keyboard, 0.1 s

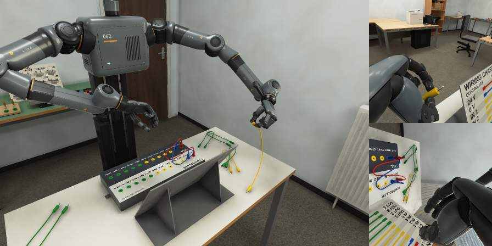R -135 448 820, 64 67 -38, 51 0 86, 24, tips 17 26 123, 25 67 125, 6 67 125, -13 40 66. L 314 454 842, -62 74 -27, -32 9 94, 1, tips 17 -33 107, 25 -56 109, 6 -45 65, -13 -42 57. Base. Camera 763, 1 46 89, 100 -2 0

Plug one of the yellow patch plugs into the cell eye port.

R> x1 L> a3 r13 w1 k1 j2 x1
